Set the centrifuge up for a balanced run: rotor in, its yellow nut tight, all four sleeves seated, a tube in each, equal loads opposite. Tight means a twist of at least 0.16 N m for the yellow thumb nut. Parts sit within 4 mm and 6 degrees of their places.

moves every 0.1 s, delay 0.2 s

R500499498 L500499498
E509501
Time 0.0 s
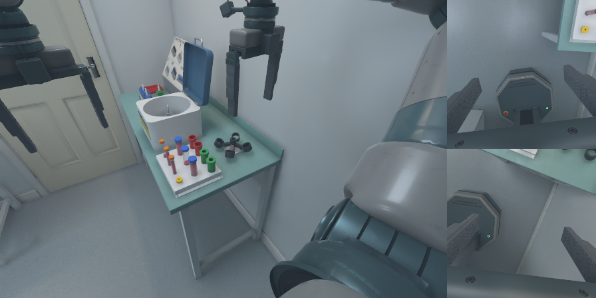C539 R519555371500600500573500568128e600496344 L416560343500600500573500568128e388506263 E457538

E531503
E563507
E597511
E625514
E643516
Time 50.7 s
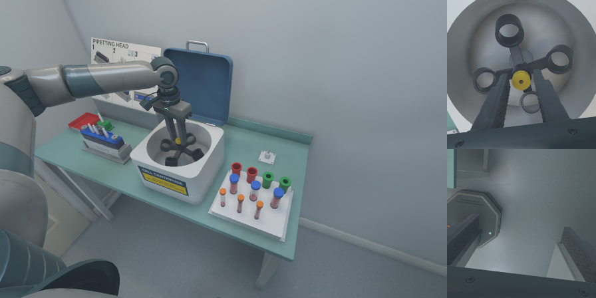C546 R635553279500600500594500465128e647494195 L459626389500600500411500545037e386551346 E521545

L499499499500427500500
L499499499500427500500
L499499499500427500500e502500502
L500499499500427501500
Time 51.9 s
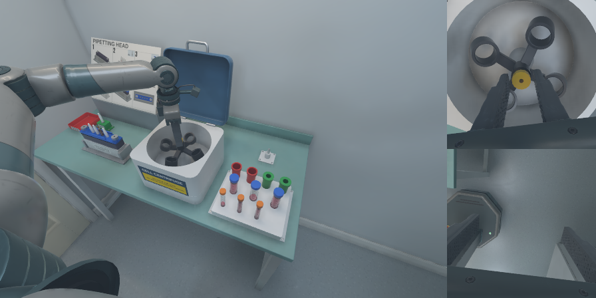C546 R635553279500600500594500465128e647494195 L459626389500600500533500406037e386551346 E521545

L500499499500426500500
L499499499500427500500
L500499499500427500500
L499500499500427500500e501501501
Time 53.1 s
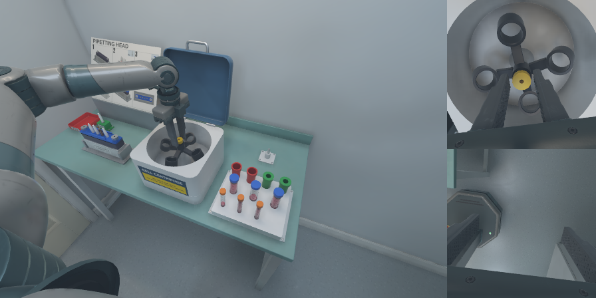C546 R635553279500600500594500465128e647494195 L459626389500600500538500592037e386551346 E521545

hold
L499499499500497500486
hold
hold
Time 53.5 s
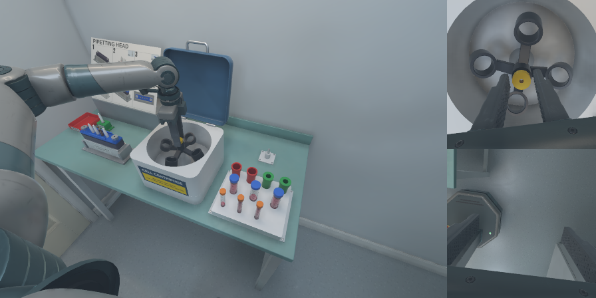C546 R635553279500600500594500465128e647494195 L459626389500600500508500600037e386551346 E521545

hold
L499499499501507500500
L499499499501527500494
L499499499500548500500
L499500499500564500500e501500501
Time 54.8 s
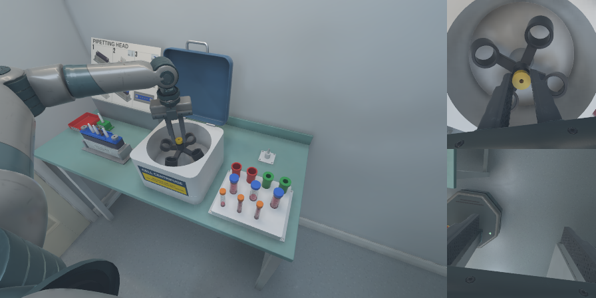C546 R635553279500600500594500465128e647494195 L459626389500600500600500509027e386551346 E521545

L499500499500573500500
L499500499500574500500
L499500499500574500500
L499500499500574500500e503499503
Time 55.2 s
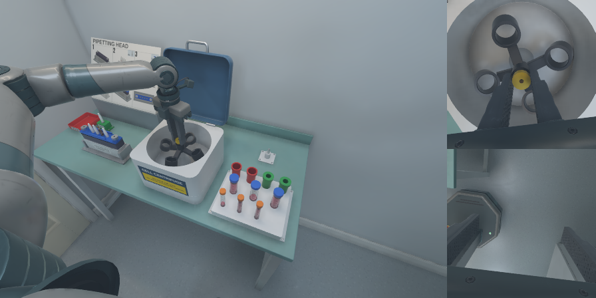C546 R635553279500600500594500465128e647494195 L459626389500600500576500435027e385551346 E521545

L499500499500574500500
L499500499500573500500
L499500499500573500500
L499500499500573500500e502499503
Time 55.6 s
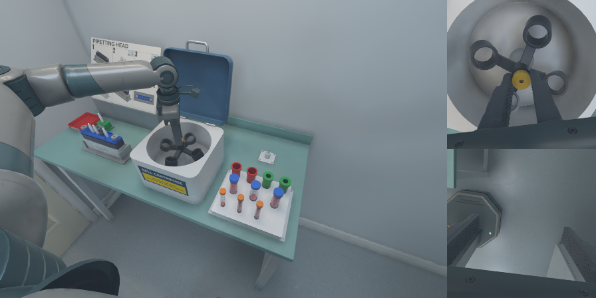C546 R635553279500600500594500465128e647494195 L459626390500600500505500400027e386551346 E521545

L499500499500574500500
L499500499500574500500
L499500499500574500500
L499500499500574500500e502500502
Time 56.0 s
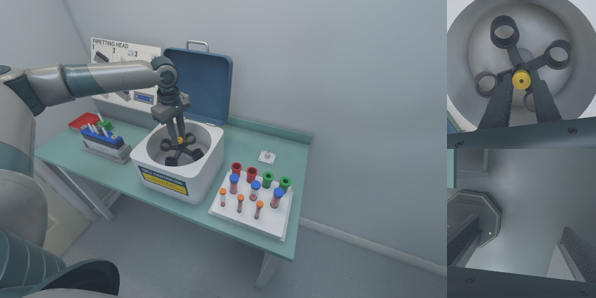C546 R635553279500600500594500465128e647494195 L459626390500600500432500427027e386551346 E521545

L499500499500574500500
L499500499500574500500
L499500499500567500500e502499502
L499500499500547500500
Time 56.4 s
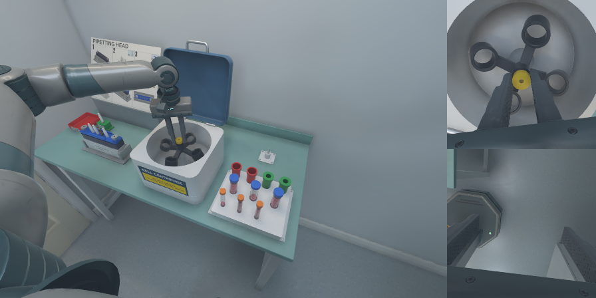C546 R635553279500600500594500465128e647494195 L459626390500600500400500499027e386551346 E521545

hold
hold
hold
hold
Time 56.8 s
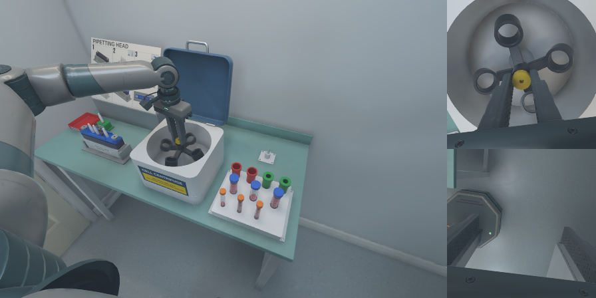C546 R635553279500600500594500465128e647494195 L459626390500600500416500555027e386551346 E521545

L499500499500500500510
hold
L500499499501499500500
L500499499501484500500
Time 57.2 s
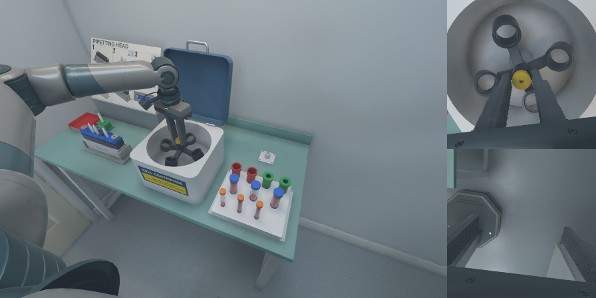C546 R635553279500600500594500465128e647494195 L459626389500600500418500557037e386551346 E521545

L500499499501463500500
L500499499500444500500e501500502
L499499499500434500500
L499499499500430500500
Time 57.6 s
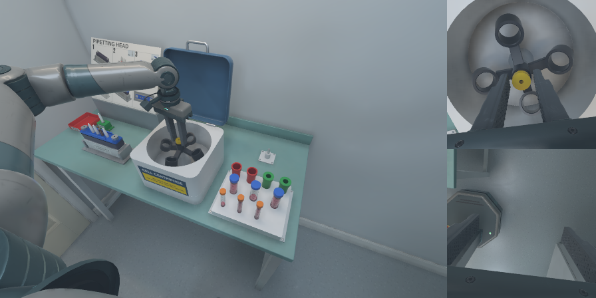C546 R635553279500600500594500465128e647494195 L459626389500600500411500545037e386551346 E521545

L499499499500429500500e502500502
L500499499500428500500
L500499499500428500500
L500499499500428500500e502500502
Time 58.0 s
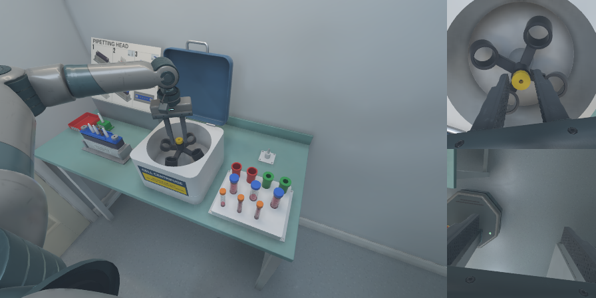C546 R635553279500600500594500465128e647494194 L459626389500600500404500473037e386551346 E521545

L499499499500429500500
L499499499500429500500
L499499499500428500500e501499502
L500499499500428500500
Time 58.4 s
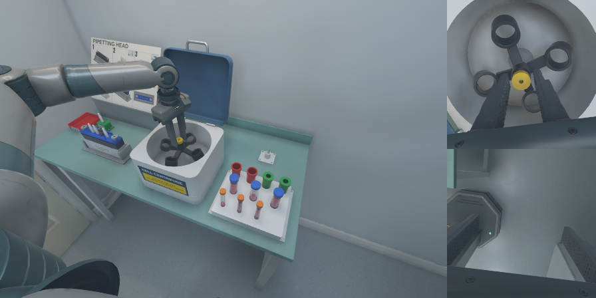C546 R635553279500600500594500465128e647494195 L459626389500600500451500413037e386551346 E521545

L500499499500428500500
L500499499500429500500
L500500499500429501500e502500502
L499499499500428500500
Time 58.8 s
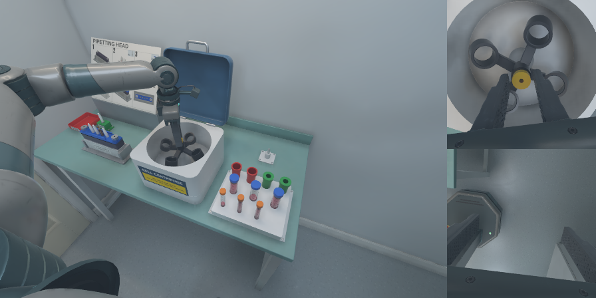C546 R635553279500600500594500465128e647494195 L459626389500600500527500404037e386551346 E521545

L500499499500428500500
L500499499500428500500
L500499499500428500500e502499502
L500499499500428500500
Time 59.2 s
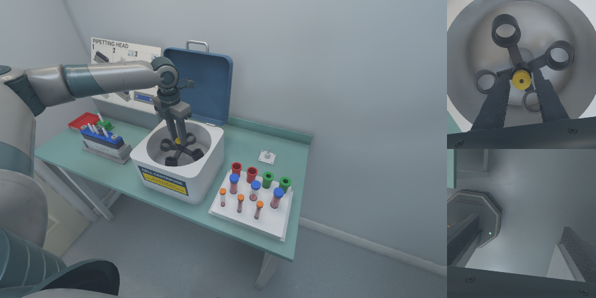C546 R635553279500600500594500465128e647494195 L459626389500600500587500451037e386551346 E521545

L499499499500429500500
L499499499500429500500
L499499499500429500500e501500501
L500499499500444500500
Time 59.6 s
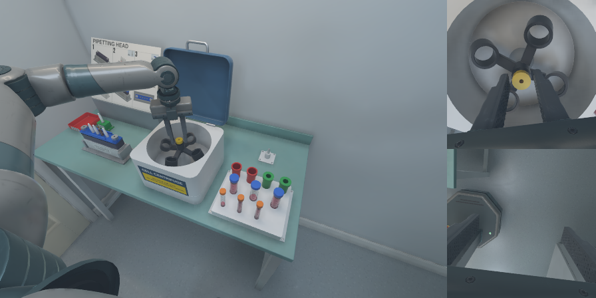C546 R635553279500600500594500465128e647494195 L459626389500600500596500527037e386551346 E521545

L500499499500465500500
hold
L499499499500495500483
hold
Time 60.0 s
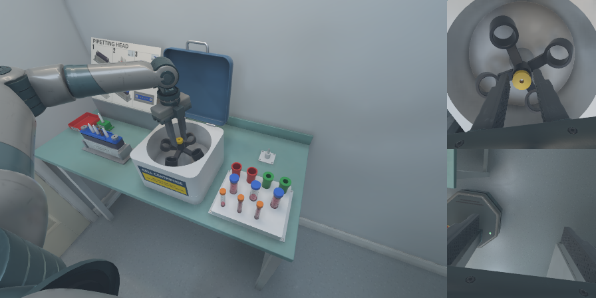C546 R635553279500600500594500465128e647494195 L459626389500600500560500580037e386551346 E521545

hold
L499499499
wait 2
L499499499500522500490
L499499499500544500500
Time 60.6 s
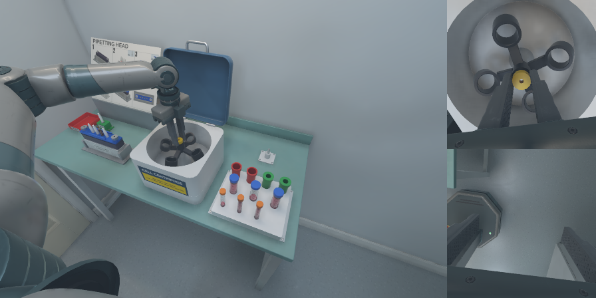C546 R635553279500600500594500465128e647494194 L459626389500600500557500582026e386551346 E521545

L500499499500563500500e501498502
L500499499500570500500
L500499499500572500500
L499500499500572499500
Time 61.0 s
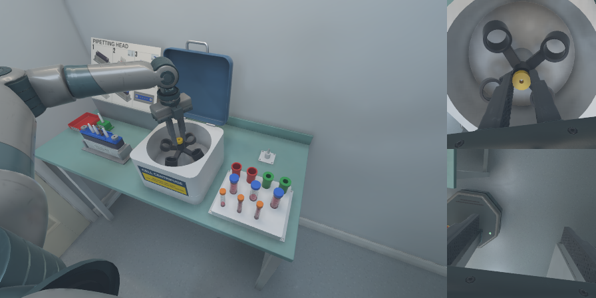C546 R635553279500600500594500465128e647494194 L459626389500600500582500558026e386551346 E521545

L499500499500573499500
L499500498500573499500e501500501
L499500498500573500500
L499500498500573500500
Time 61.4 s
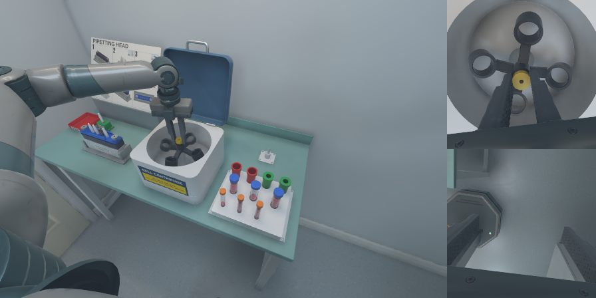C546 R635553279500600500594500465128e647494194 L459626390500600500598500483026e386551346 E521545

L499500499500573500500e502499502
L499500499500573500500
L499500499500573500500
L499500499500573500500
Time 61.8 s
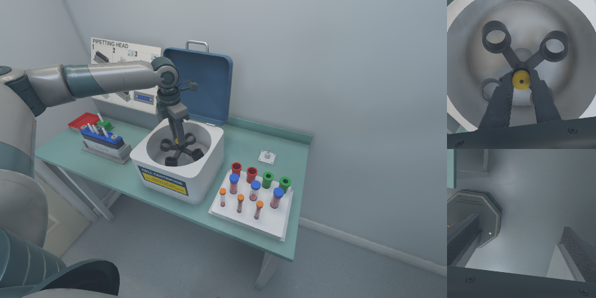C546 R635553279500600500594500465128e647494194 L459626389500600500556500417026e386551346 E521545

L499500499499573500500e502499502
L499500499499573500500
L499500499499572500500
L499500499499570500500
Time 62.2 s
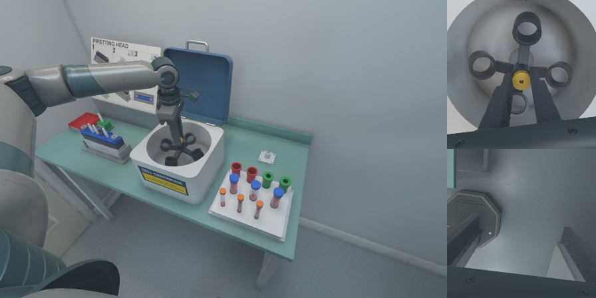C546 R635553279500600500594500465128e647494195 L459626390500600500480500402026e386551346 E521545

L499500499500559500500e501500501
L499500499500547500500
L499500499500536500500
L499500499500531500500
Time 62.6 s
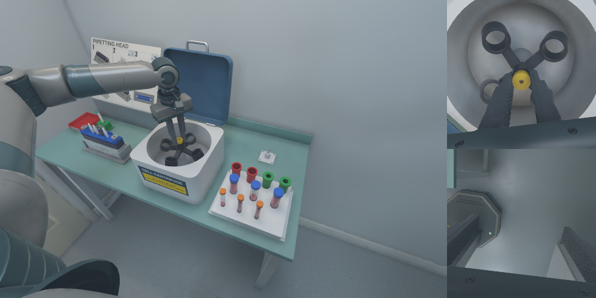C546 R635553279500600500594500465128e647494195 L459626390500600500418500443026e386551346 E521545

L499500499500530500500
L499500499500529500500
L499500499500529500500
L499500499500529500500e502498502
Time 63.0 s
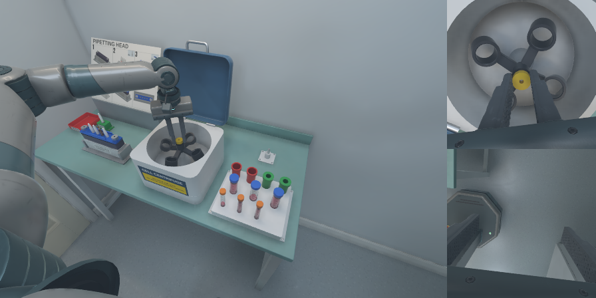C546 R635553279500600500594500465128e647494195 L459626389500600500403500478026e386551346 E521545

L499500499500529500500
L499499499500497500500
hold
hold
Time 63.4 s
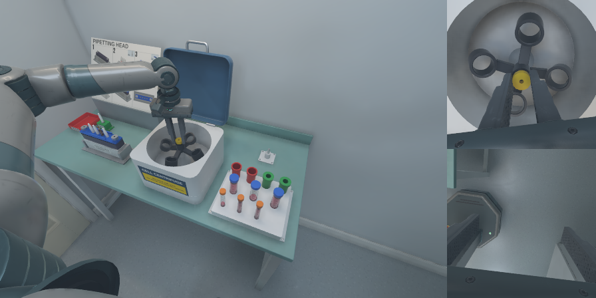C546 R635553279500600500594500465128e647494195 L459626389500600500400500509026e386551346 E521545

hold
hold
L499499499500514500500
L499499499500526500500
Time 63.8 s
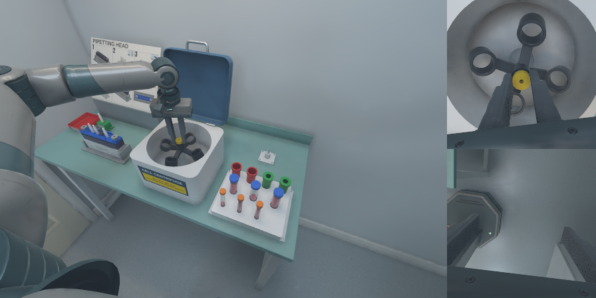C546 R635553279500600500594500465128e647494194 L459626389500600500400500500026e386551346 E521545

L499499499500527500500
hold
hold
hold
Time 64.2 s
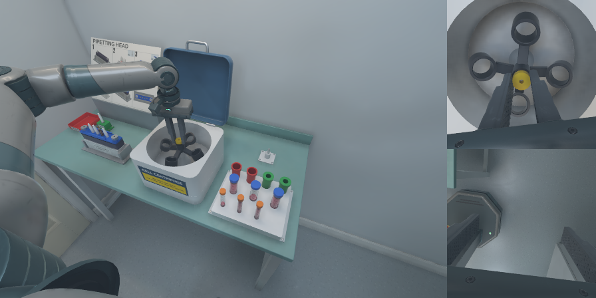C546 R635553279500600500594500465128e647494194 L459626389500600500402500518026e386551346 E521545

hold
hold
L499499499500501500514
hold
hold
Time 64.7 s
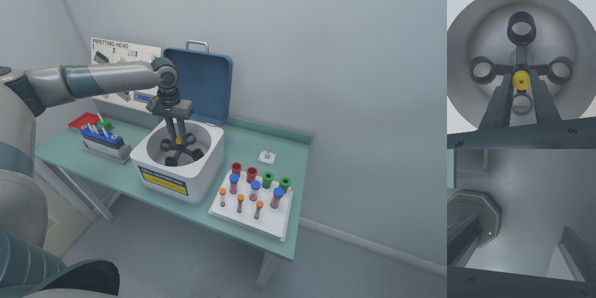C546 R635553279500600500594500465128e647494194 L459626389500600500403500524026e386551346 E521545

hold
L500497499500496500500
L500493499500489500500
L500486499500476500500
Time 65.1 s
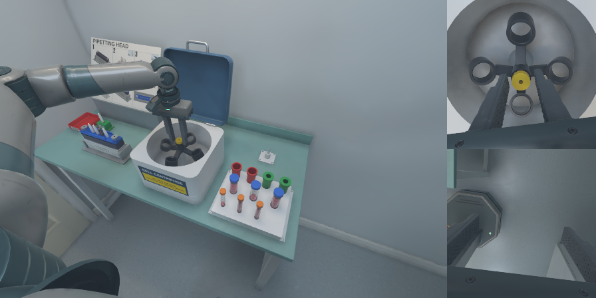C546 R635553279500600500594500465128e647494195 L459626389500600500403500524040e386551346 E521545

L500478499500460500500
L501472499500446500500
Re500499503 L503469499500437500500e503487502
L509473497500433500500e508487505
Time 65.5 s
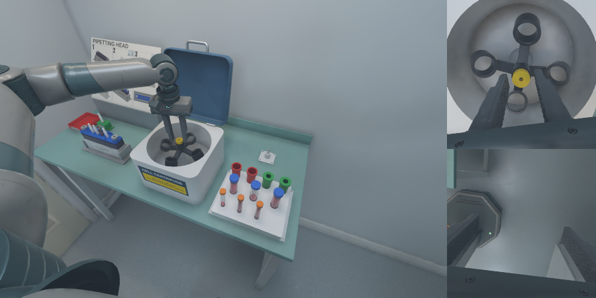C546 R635553279500600500594500465128e647494194 L459623389500600500400500503040e386550346 E521545

L518481495500431500500e513488508
L526491493500431500500
L531497492500432500500
L534499491500433501500
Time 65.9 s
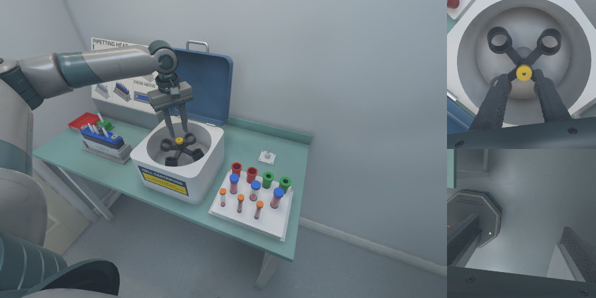C546 R635553279500600500594500465128e647494195 L461615389500600500422500438040e387547346 E521545

L536500490500432500500
L538501490500431500500e530497516
L538501490500431500500
L538501490500431500500
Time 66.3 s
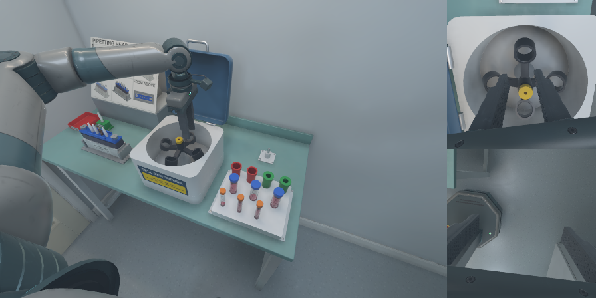C546 R635553279500600500594500465128e647493195 L471613387500600500484500401040e394545351 E521545

L538501490500431500500
L538501490500430500504e531499513
L538501490500430499500e531498512
L537501490500430499503e534498512
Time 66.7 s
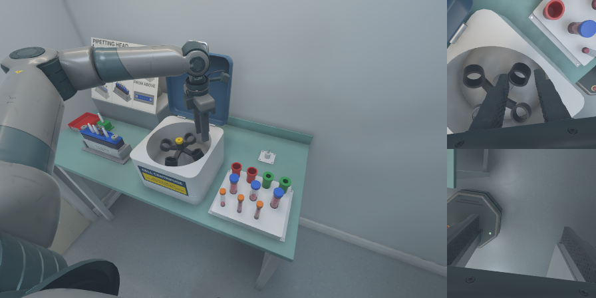C546 R635553279500600500594500465128e647494195 L484615384499600500556500417040e403545355 E521545

L537501490500430499500e534498511
L537502490500431500500
L535504491500431500500
L532506492500431500505
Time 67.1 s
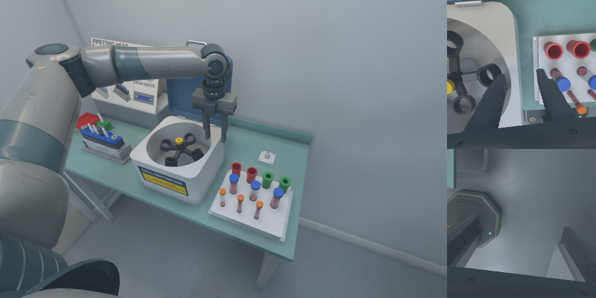C546 R635553279500600500594500465128e647494194 L496615381500600500598500480047e413545359 E521545

L528510493501431499500e526503506
L525520493501440499500
L523537493501458499500
L519553494
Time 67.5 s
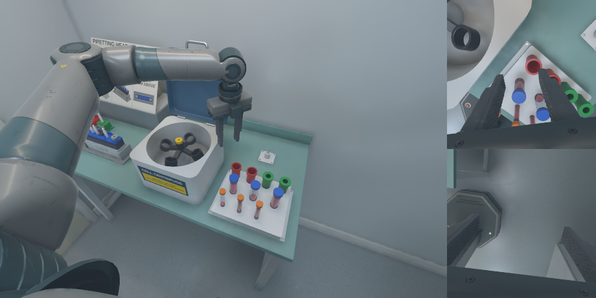C546 R635553278500600500594500465128e647494194 L506617378500600500585501552052e423545362 E521545

L512564496500491500500
L505563498
L501555498e506531499
L499542499e505522499
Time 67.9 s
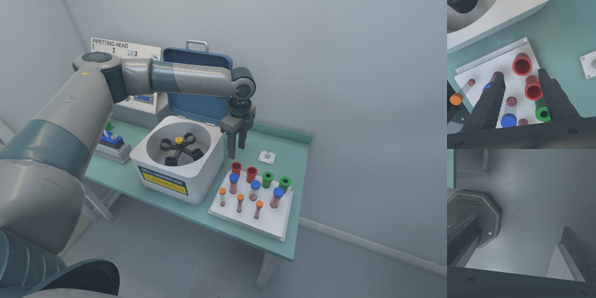C546 R635553279500600500594500465128e647494195 L513631377500600500561500579052e430552363 E521545

L499531499
L499521499
L499512499
hold
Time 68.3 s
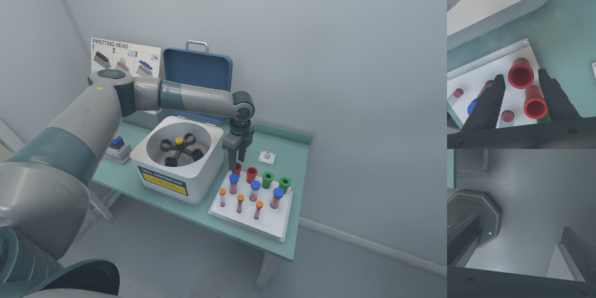C546 R635553278500600500594500465128e647494194 L514647377500600500560500580052e432561363 E521545

hold
hold
hold
hold
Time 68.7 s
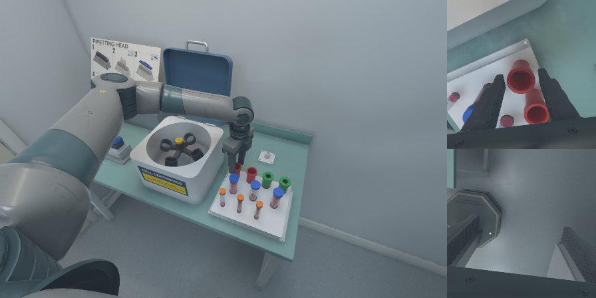C546 R635553278500600500594500465128e647494194 L514650377500600500560500580052e432562363 E521545

hold
L498499500
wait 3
L499499500500500499485
hold
hold
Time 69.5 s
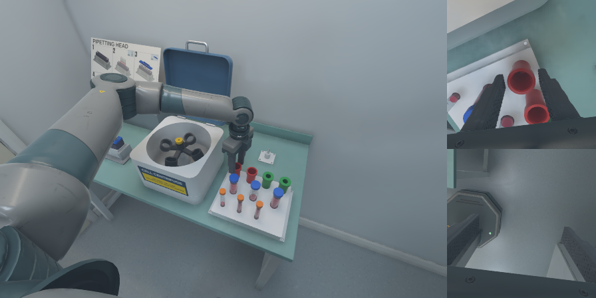C546 R635553278500600500594500465128e647494194 L514650377500600500560500580052e432562363 E521545

L499499499500500500500
L499498499500500500495
L499491499
L499480499
L499461500
